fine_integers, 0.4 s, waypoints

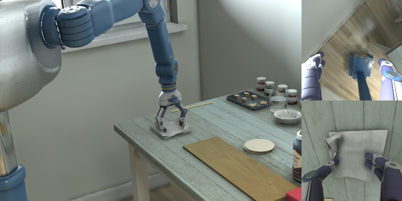R 542 -354 20, 2 -2 -100, -68 73 -3, 62, tips 0 -40 146, 12 40 147, -12 40 147. L 658 226 307, 0 0 -100, 0 -100 0, 126, tips 0 75 145, 12 -74 147, -12 -74 147. Camera -1117 -874 759, 88 32 -34, 31 -95 -8
54180,-35398,2014,-11473,29079,-443,6216,0,-3950,14562,1152,3987,14656,-1152,3965,14662,65819,22568,30704,-31406,-17,30,12610,0,7515,14544,1151,-7409,14653,-1152,-7409,14653

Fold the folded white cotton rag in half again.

54355,-35637,1733,-11481,29073,-469,7290,0,-4090,14560,1151,4645,14649,-1152,4658,14647,65906,22523,30680,-31401,-16,9,12610,0,7515,14544,1152,-7409,14653,-1151,-7409,14653
